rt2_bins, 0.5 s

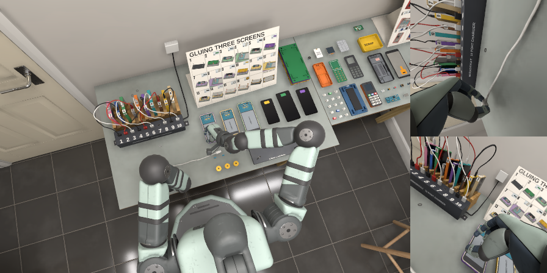R 475 -85 96, 0 34 -94, 100 0 0, 12, tips 13 22 105, 13 56 106, 5 37 62, -8 34 55. L 412 214 42, 0 57 -82, -100 -4 -3, 4, tips 12 -28 104, 14 -51 105, 6 -38 53, -8 -36 47. Base. Camera 183 36 1253, 25 -10 -96, -28 -96 2

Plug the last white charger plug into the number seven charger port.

0 128 128 128 128 128 128 218 128 128 128 128 128 128 128 128 128 128 128 128 139 118 176 106 129 127 255 128 128 128 128 128 128 128 128 128 128 128 128 128 128 128
